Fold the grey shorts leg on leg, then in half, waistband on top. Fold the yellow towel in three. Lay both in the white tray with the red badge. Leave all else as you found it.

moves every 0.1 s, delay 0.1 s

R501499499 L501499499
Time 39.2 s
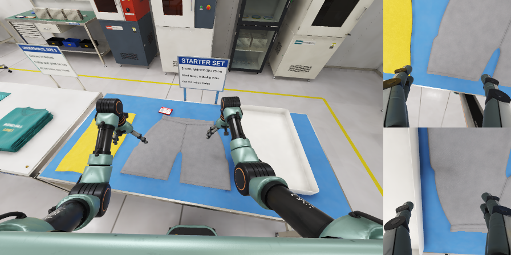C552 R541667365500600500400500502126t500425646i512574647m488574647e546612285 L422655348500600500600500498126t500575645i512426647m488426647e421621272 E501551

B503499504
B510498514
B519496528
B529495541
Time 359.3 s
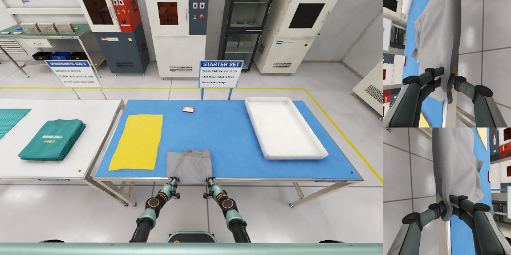C550 R525720322472562573500424564001t500492643i512509645m488510645e546632219 L476720323537560571500576436005t500510643i512488646m488488646e449632222 E500550

R500500498t500500499i500500499m500499500 Lt500499499i500503498m500503498
Rt500492502i500506501m500505501 Lt500506502i500497500m500497500
Rt500491502i500507501m500506501 Lt500507502i500497500m500496500
Rt500492503i500507502m500506502 Lt500507502i500497501
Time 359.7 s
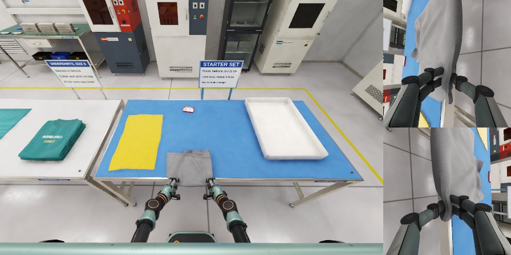C550 R525720322472562573500424564008t500487644i512512645m488512646e546632219 L476720322537560571500576436010t500513644i512486646m488486646e449632221 E500550

Rt500492502i500506501m500507501 Lt500508501i500495500m500495500
Rt500496500m500504500 Lt500504500i500496500
Rt500499500i500502500m500502500 Lt500501500
Rt500501499 Li500499500m500499500
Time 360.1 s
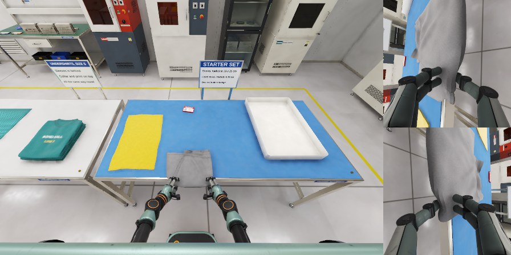C550 R525720322472562573500424564022t500480646i512519647m488519647e546632219 L476720322537560571500576436022t500520646i512481646m488481646e449632221 E500550

Rt500498500i500503500m500503500 Lt500502500i500497500m500497500
hold
Rt500498500m500502500
hold
Rt500497500i500503500m500503500 Lt500503500i500497500m500497500
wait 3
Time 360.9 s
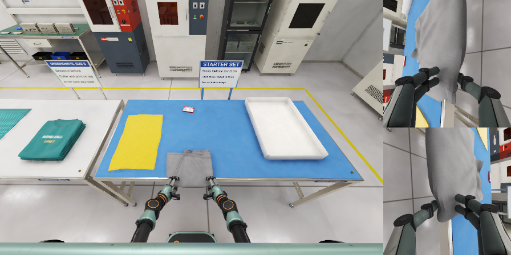C550 R525720322472562573500424564032t500475646i512524647m488524647e546632219 L476720322537560571500576436033t500525646i512476646m488476646e449632221 E500550

Rt500497500i500503500m500503500 Lt500503500i500496500m500496500
Ri500503500m500503500 Lm500497500
hold
Li500499500m500499500
Rt500497500i500503500m500503500 Lt500503500i500497500m500497500
Ri500503500m500503500
Lm500497500
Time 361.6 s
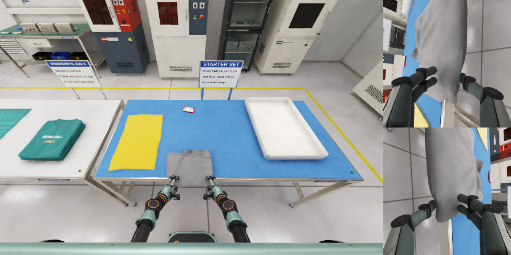C550 R525720322472562573500424564042t500470646i512529647m488529647e546632219 L476720322537560571500576436043t500530646i512471647m488471647e449632221 E500550

hold
Rt500497500i500503500m500503500 Lt500504500i500497500m500496500
Rt500496500i500503500m500503500 Li500497500
Ri500503500m500503500
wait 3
L500500499
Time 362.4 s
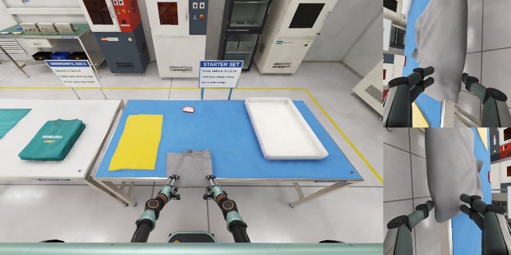C550 R525720322472562573500424564050t500466646i512533647m488533647e546632219 L476720322537560571500576436050t500534646i512468647m488467647e449632221 E500550

R501500494 L500501495
R501501489 L499501490
R502501485 L498500485
R503499485 L497499483
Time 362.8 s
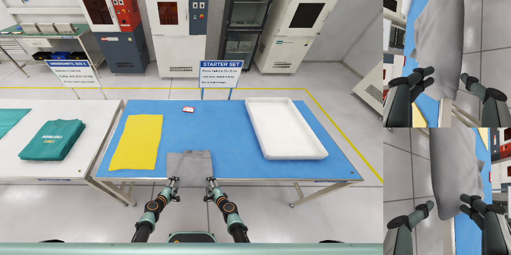C551 R525720319472562573500424565050t500466646i512533647m488533647e546631217 L476720319537560571500576435050t500534646i512467647m488467647e449632220 E500550

R505497482 L495497482
R507494481 L493494482
R509489483 L491489483
R511483486 L489484485
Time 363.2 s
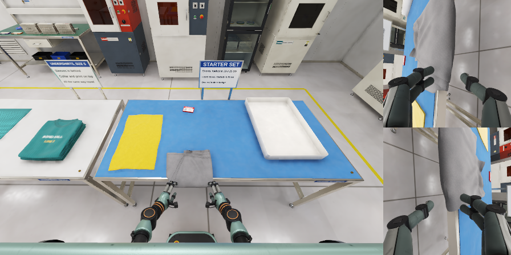C550 R528718311472562573500424565050t500466646i512533647m488533647e547629208 L473718311537560571500576435050t500534646i512467647m488467647e448630211 E500550

R513476490 L487476489
R515470494 L485470494
R516464498 L484464498
R515463501 L486463501
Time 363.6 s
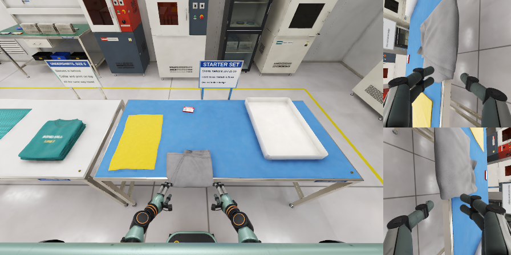C550 R534706308472562573500424565050t500466646i512533647m488533647e551626199 L466706308537560571500576435050t500534646i512467647m488467647e444626201 E500550

R509477501 L492477501
R503491501 L497491501
hold
hold
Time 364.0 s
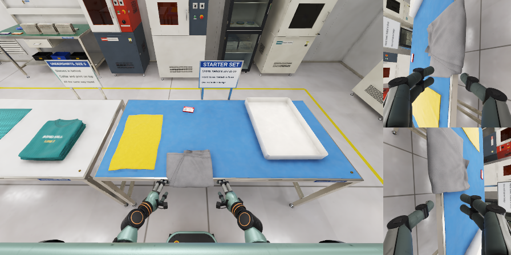C550 R537700308472562573500424565050t500466646i512533647m488533647e552625196 L464700309537560571500576435050t500534646i512467647m488467647e442625198 E500550

hold
hold
R500500500 L500500500
L500501501
R500500501
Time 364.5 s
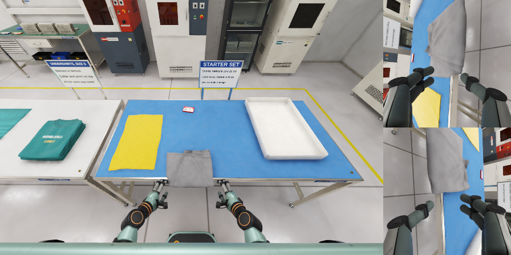C550 R537700309472562573500424564050t500466646i512533647m488533647e552625196 L464700309537560571500576436050t500534646i512467647m488467647e442625198 E500550

hold
hold
R500500499
R497498501499499500500t500501500i500499500m500499500 L503497501499501500500t500499500m500501500
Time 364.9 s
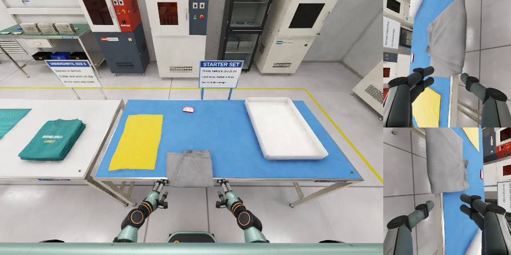C550 R537700309472562573500424564050t500466646i512533647m488533647e552625197 L464700309537560571500576436050t500534646i512467647m488467647e442625199 E500550

R493495504497497502500 L507493504498502499500
R489491507495496504500t500503499i500498499m500498499 L510489508496504498500t500497499i500502500m500502500
R487490509494495504500t500501500i500499500m500499500 L511488510494505497500t500494498i500505499m500504499
R488491510492495503500t500503500i500498500m500498500 L509488510493504497500t500498500i500501500m500501500
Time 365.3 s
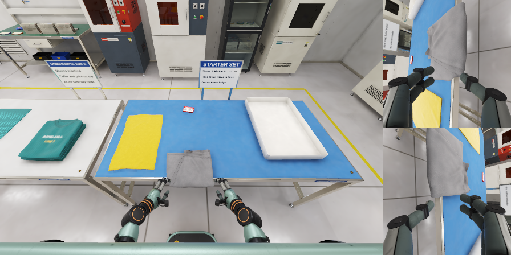C550 R533698311467564569500427568047t500467645i512531646m488531646e551626200 L468697311541562567498574432048t500533645i512468647m488468647e444627201 E500550

R490491510490495502500t500501500i500499500m500499500 L507489510491504499500
R492490511489497502500t500503500i500498500m500498500 L505489512489503500500i500500501m500500501
R495490512489498501500t500501500i500499500m500499500 L501490513488501501500m500501500
R498489515489499499500t500503500i500498500m500498500 L497490516488499503500t500498500i500501500
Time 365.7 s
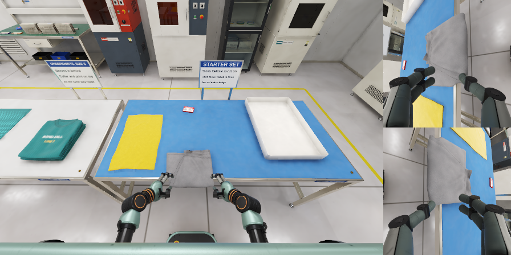C550 R529694315461572557498438578044t500469646i512530647m488530647e550629207 L470693316545570555496563423045t500531646i512469647m488469647e445629208 E500550

R501487519489501498500t500499500i500499500m500499500 L494489519489497504500t500499500i500501500
R504483524490503497500t500501500i500499500m500499500 L491485524491495505500t500498500i500502500m500502500
R506479529492504496500 L489481528492494505500t500495499i500505499m500504500
R507476533495504496500i500499500m500499500 L490478532494494505500t500498500i500502500m500501500
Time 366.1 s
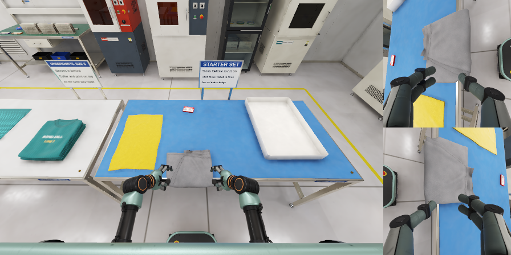C550 R530688324464581546499450587042t500470646i512529647m488529646e548632220 L467687325537581546497550414042t500530646i512471647m488471646e446632221 E500550

R508473537498505496500 L490474536497494505500t500501500m500501500
R507476537498505495500 L492477537498494505500t500502500i500499500
R505483537496505495500 L494484536496494505500
R502492535494505496500 L496492534494495505500
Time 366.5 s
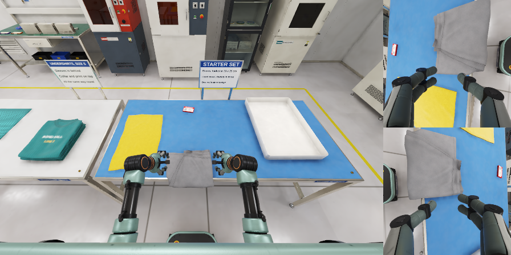C551 R533679338472585544501454589040t500471646i512528647m488528646e547633232 L463679338528585544501546411040t500529645i512473647m488472646e448633233 E500550

R500500532492504496500 L498499532492496505500
R498505530490503496500 L501505530490496505500
R497507527489502496500 L503507527489497504500
R496507524489501496500 L505507524489499504500
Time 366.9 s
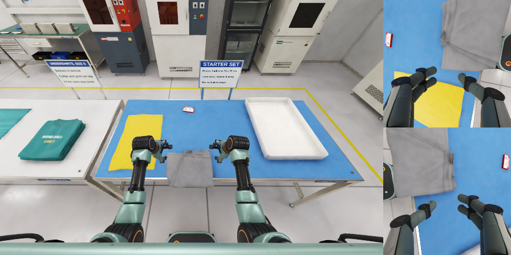C551 R533679352480591535504465594040t500471646i512528647m488528646e546631252 L462679352519592535504535407040t500529645i512472646m488472646e450631252 E500550

R495506520489500496500 L506506521489500504500
R494504517490500496500 L506503518490501504500
R494502515492499496500 L506501515492501503500
R495500513493498496500 L506499513493502503500
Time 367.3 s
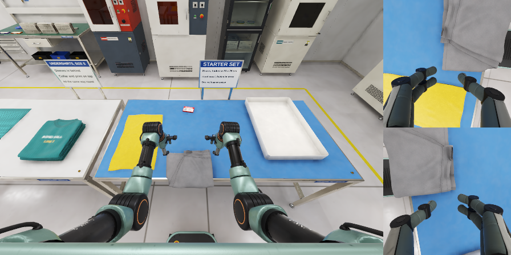C551 R531682361486597519503481598040t500471646i512528647m488528646e545623270 L464682361513597520503519402040t500529645i512472646m488472646e451624270 E500550

R497498510495498497500 L505498510495502502500
R498497507497499498500 L504497507497502502500
hold
R500498499500500500500 L501498499500500500500
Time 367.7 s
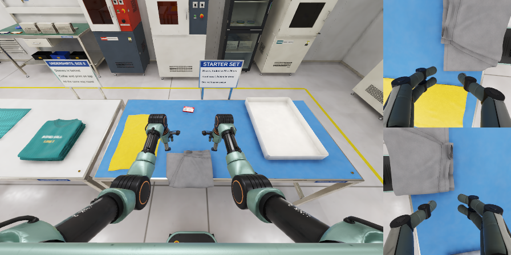C551 R530682366490599510500490599040t500471646i512528647m488528646e544616280 L467682367510599511500511401040t500529645i512472646m488472646e453616281 E500550

hold
hold
L499499499
hold
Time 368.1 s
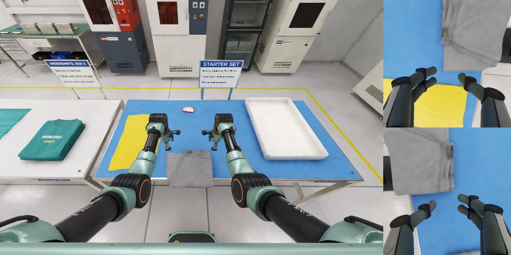C551 R530682366490599511500489599040t500471646i512528647m488528646e544616281 L467682367510599511500511401040t500529645i512472646m488472646e453616281 E500550

L499499498
hold
hold
hold
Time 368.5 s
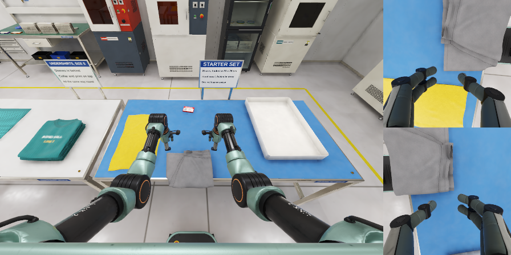C551 R530682366490599511500489599040t500471646i512528647m488528646e544616281 L467682366510599511500511401040t500529645i512472646m488472646e452617280 E500550

hold
L500499499
B501505500
B502514500
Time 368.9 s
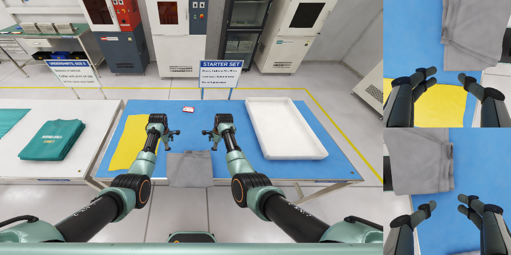C551 R530682366490599511500489599040t500471646i512528647m488528646e543616281 L466682367510599511500511401040t500529645i512472646m488472646e452617281 E500550

B503524500
B504533500
B506542500
R496498499 B508550500
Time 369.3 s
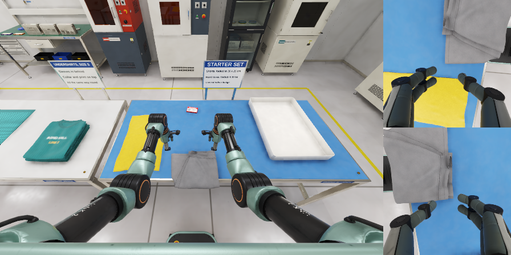C551 R529682366490599511500489599040t500471646i512528647m488528646e545616281 L466682367510599511500511401040t500529645i512472646m488472646e453617281 E500550

B508557500
B509561499
B509564499
B510568500
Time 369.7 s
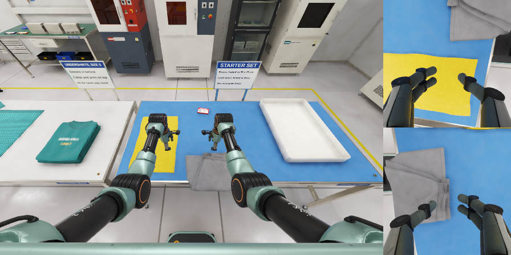C551 R530682366490599511500489599040t500471646i512528647m488528646e543616281 L466682367510599511500511401040t500529645i512472646m488472646e452617281 E500550

B509567500
B509567500
B509566500
B509561500
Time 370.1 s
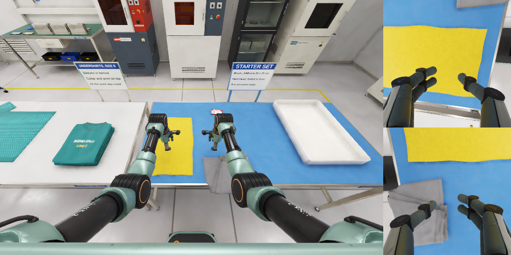C551 R530682366490599511500489599040t500471646i512528647m488528646e544616281 L467682367510599511500511401040t500529645i512472646m488472646e453617281 E500550

B508556500
B507549500
B506542500
B505534500
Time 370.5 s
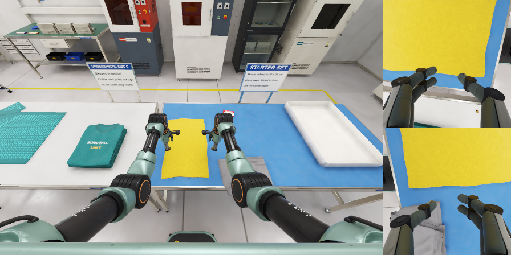C551 R531682366490599511500489599040t500471646i512528647m488528646e548616280 L467682366510599511500511401040t500529645i512472646m488472646e456617280 E500550

B504525500
B503515500
B501506500
hold
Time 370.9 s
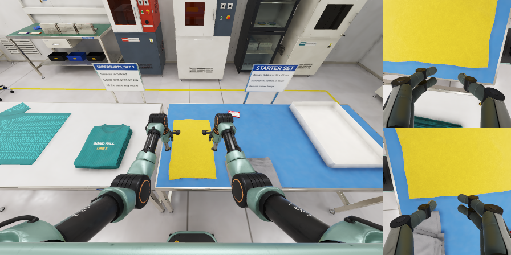C551 R531682366490599510500490599040t500471646i512528647m488528646e546616280 L467682366510599511500511401040t500529645i512472646m488472646e454617280 E500550

hold
hold
hold
hold
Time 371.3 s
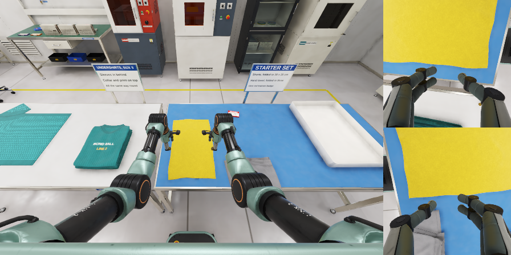C551 R530682366490599511500489599040t500471646i512528647m488528646e543616281 L466682367510599511500511401040t500529645i512472646m488472646e452617281 E500550

hold
hold
hold
hold
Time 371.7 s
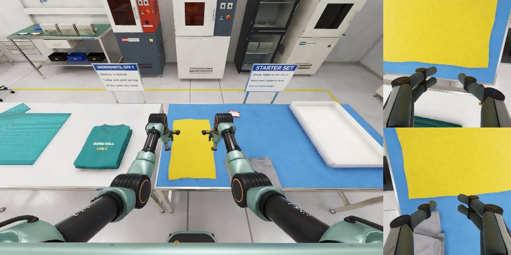C551 R530682366490599511500489599040t500471646i512528647m488528646e544616281 L467682367510599511500511401040t500529645i512472646m488472646e453617281 E500550

R500501498 L500501498
R500506499e501506503 L500507499e499506503
R500514499e501514503 L499514499e500514503
R500521499e501519503 L500520499e499519502
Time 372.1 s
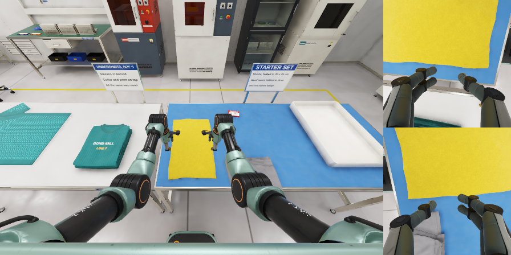C551 R530682366490599511500489599040t500471646i512528647m488528646e544616281 L467682367510599511500511401040t500529645i512472646m488472646e452617281 E500550

R500525499e501519503 L500524499e499519503
R501525499e501519503 L500525499e499519503
R500520499e501519502 L500520499e499518503
R500518498e500519502 L500518498e500519502
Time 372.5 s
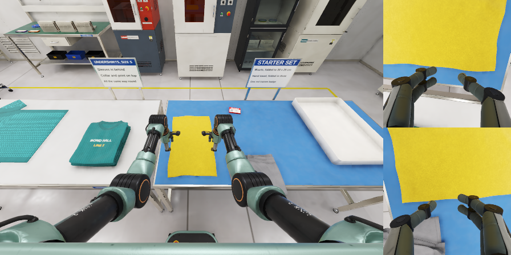C551 R530684366490599511500489599040t500471646i512528647m488528646e544615281 L466684367510599511500511401040t500529645i512472646m488472646e452615281 E500550

R500518498e500519502 L500519498e500518502
R500518499e500518502 L500518499e500518503
R500519499e501519503 L500519499e500519503
R500519499e500519502 L500519499e500519502
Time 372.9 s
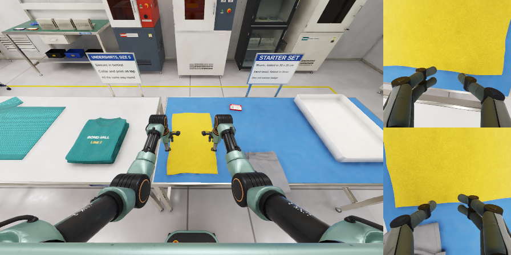C551 R530684366490599511500489599040t500471646i512528647m488528646e544616281 L466683367510599511500511401040t500529645i512472646m488472646e452616281 E500550

R500517499e500519502 L500518499e500519502
R500512499e500519501 L500512499e500519502
R500505498 L500504499
hold
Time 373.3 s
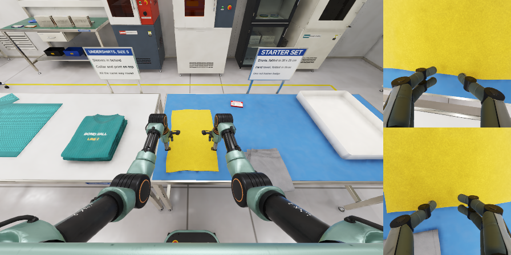C551 R530682366490599510500490599040t500471646i512528647m488528646e544616281 L466682367510599511500511401040t500529645i512472646m488472646e452617281 E500550

hold
hold
hold
hold
R500501500 L501501499
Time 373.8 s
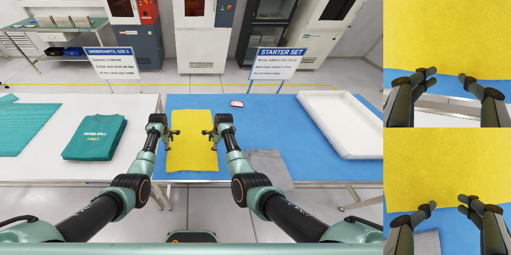C551 R530682366490599511500489599040t500471646i512528647m488528646e544616281 L466682367510599511500511401040t500529645i512472646m488472646e452617281 E500550

R501503500499500499500 L502503499499500501500
R501504500498499499500t500499500 L502504499498499501500i500499500m500499500
R501504501 L502504499
R500504501499500500500 L502505499498500500500
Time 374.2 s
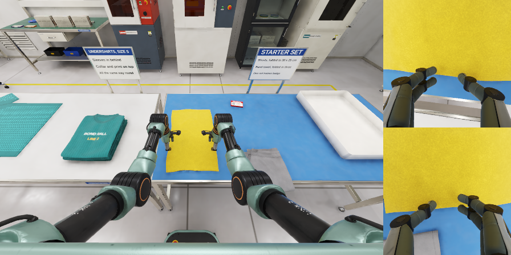C551 R530684367491599509500491600040t500471646i512528647m488528646e544615283 L467683367509599510501510400040t500529645i512472646m488472646e453615282 E500550

R500504500499500499500 L502505499498500501500
R501504500499499499500 L502504499
R501504500498499499500 L503504499499499500500
R501504500 L502504499498499500500
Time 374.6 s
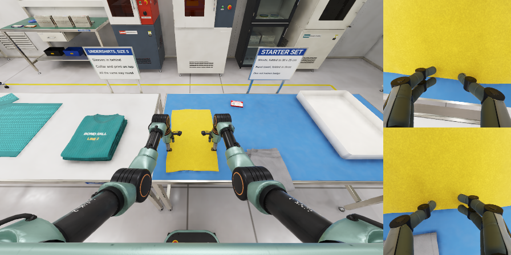C551 R530686367492599507499493600041t500470646i512528647m488528646e545611286 L468686367508599507501507400041t500529645i512472646m488471646e453613285 E500550

R500503501499500500500i500501500m500501500 L502504499498500501500t500501500
R500504500498500499500 L502504499499500501500
R501504500 L502504499499500501500
R500504499 L501504499
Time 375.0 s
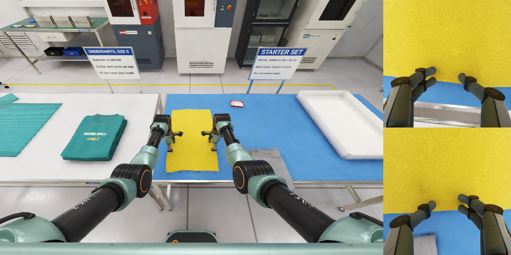C551 R530688368493600504498496600041t500470646i512529647m488529646e545608290 L469689367507600504502504400042t500530645i512472646m488471646e453610288 E500550

R500503498 L500504498
R500503498 L500503498
R500504498 L500503499
R500503498 L500503499
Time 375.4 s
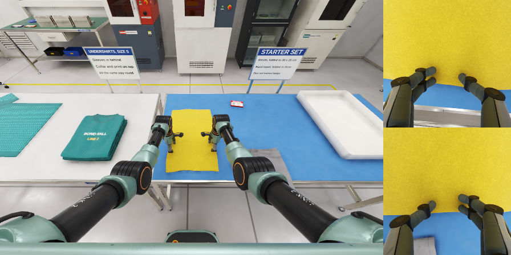C551 R531690368493600504498496600042t500470646i512529647m488529646e545607290 L469691367506600504501504400042t500530645i512472646m488471646e453610289 E500550

R500502499 L500502498
R500502498 L499502498
R500498498 L500498498
hold
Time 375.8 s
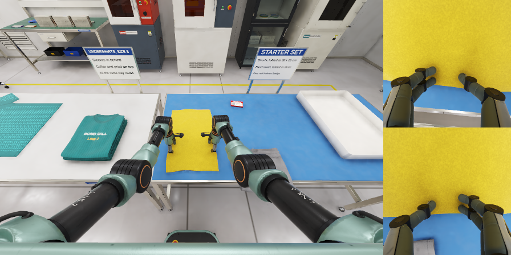C551 R530692369493600504498496600041t500470645i512529647m488529646e545606292 L469692367507600504501504400042t500530645i512472646m488471646e453609290 E500550

L500499499
R500499498
hold
Rt500499500
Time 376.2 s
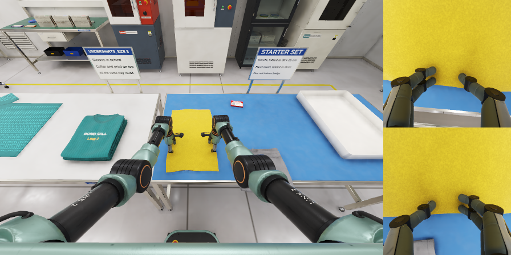C551 R530691368493600504498496600042t500470645i512529647m488529646e545606291 L469692367507600504501504400042t500530645i512472646m488471646e453609290 E500550

hold
R500500498 L500500498
R500501498 L500502498t500500501
R500501498 L500503498
hold
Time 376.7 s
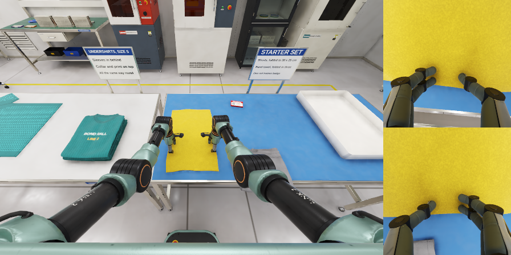C551 R530692369493600504498496600042t500470645i512529647m488529646e545606292 L469692367506600504501504400042t500530645i512471646m488471646e453609290 E500550

R500502498t500499501
Lt500499500
R500502499t500506499i500495499m500495499 Lt500494499i500504500m500504500
Rt500513497i500490498m500490498 Lt500490498i500507499m500507499
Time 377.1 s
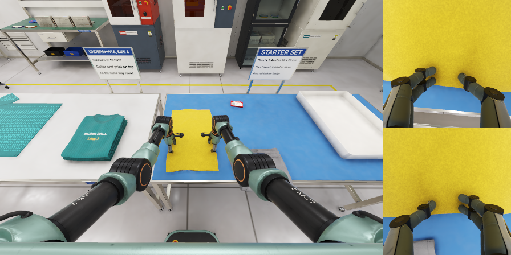C551 R530692369493600504498496600040t500471645i512528646m488528646e545605293 L469692368506600504501503400040t500528645i512472646m488472646e453608291 E500550

Rt500516495i500487497m500488497 Lt500488497i500509498m500509498
R501502498t500515495i500488497m500488497 Lt500488497i500510498m500510498
Rt500508498i500492499m500492499 L500502499t500493499i500507499
Rt500501502i500497501m500497501 Lt500498500i500503500m500503500
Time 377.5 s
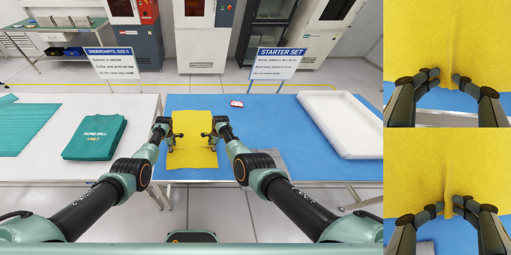C551 R530693369493600504498496600010t500488640i512515643m488516643e545605292 L469693367507600504501504400017t500515642i512482645m488481644e453608290 E500550

R500501498t500497503i500501502m500500502 L499501497t500502502m500501501
Rt500496503 Lt500503502i500500501
R500502497 Lt500504502i500499501m500499501
Rt500496502m500502502 L500503498m500499501
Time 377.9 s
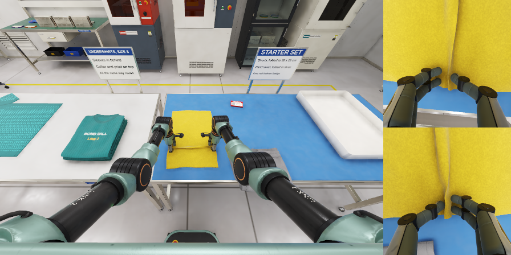C551 R530693369493600504498496600011t500487643i512515645m488515644e545605293 L469692368507600504501504400017t500515643i512482646m488482645e453608291 E500550

Rt500496502i500502501
Rm500503502 Lt500504502i500499501
Rt500494502i500503501m500504501 Lt500505502i500498501m500498501
Rt500492502i500505501m500506502 Lt500507502i500496501m500496502
R500502497t500491502i500507501m500508502 L499502497t500507502
